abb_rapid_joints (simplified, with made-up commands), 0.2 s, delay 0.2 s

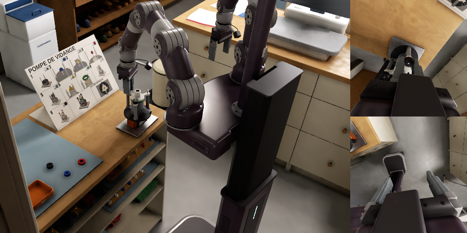R joints 28 -6 26 127 0 33 -28, 278 -308 310, 0 0 -100, 0 -100 0, 94. L joints -18 42 24 78 0 35 42, 490 43 174, 0 0 -100, 40 -92 0, 24. Torso joints 885. Base. Camera -577 998 1159, 50 -60 -62, -74 -67 6
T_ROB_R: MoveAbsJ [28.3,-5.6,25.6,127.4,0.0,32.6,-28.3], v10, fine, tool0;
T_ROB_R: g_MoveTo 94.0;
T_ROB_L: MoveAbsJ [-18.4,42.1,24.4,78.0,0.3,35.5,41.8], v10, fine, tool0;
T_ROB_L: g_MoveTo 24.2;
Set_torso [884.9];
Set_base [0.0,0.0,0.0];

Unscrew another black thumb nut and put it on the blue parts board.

T_ROB_R: MoveAbsJ [28.4,-6.0,25.6,127.8,0.1,32.5,-28.5], v10, fine, tool0;
T_ROB_L: MoveAbsJ [-18.2,41.3,24.8,78.5,0.2,35.2,93.7], v20, fine, tool0;
T_ROB_L: g_MoveTo 0.4;
Set_base [0.1,-0.1,0.0];
